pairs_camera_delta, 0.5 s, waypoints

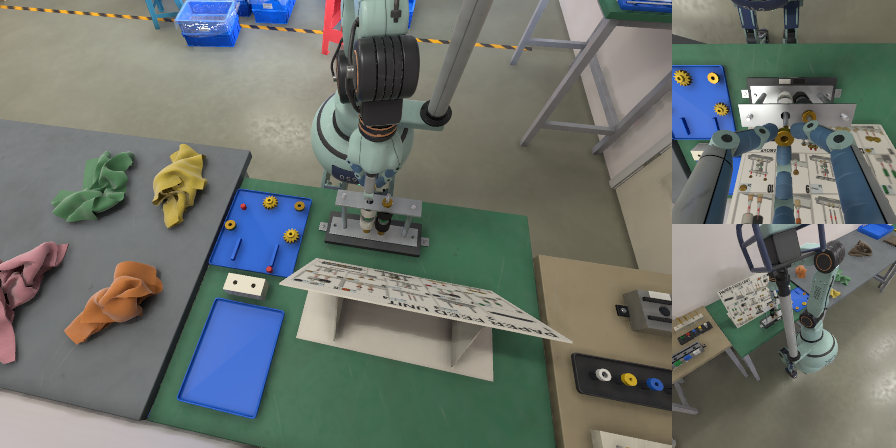R 69 -78 616, 3 48 88, 76 56 -33, 17, tips 0 -16 146, 15 8 146, -14 8 146. Base. Camera 1484, -3 -48 -88

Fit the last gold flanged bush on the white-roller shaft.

position x=+2 y=+10 z=+18 rotation rx=-0.3 ry=-0.2 rz=+0.1 grip=-15 thumb thumb_x=+0 thumb_y=+6 thumb_z=-3 index index_x=-7 index_y=-3 index_z=-3 middle middle_x=+9 middle_y=-4 middle_z=-4 | base forward=+0 left=+0 turn_left=+0.0
